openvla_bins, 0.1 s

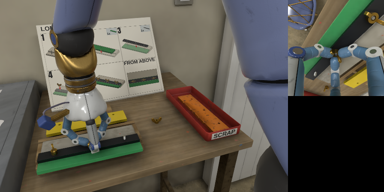R -122 114 497, 2 88 47, -43 -41 80, 9, tips 0 -14 132, 12 7 133, -9 3 131. Base. Camera 381, -2 -89 -46

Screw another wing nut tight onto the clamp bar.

128 128 128 129 165 147 0 128 128 128 128 128 128 128 128 128 128 128 128
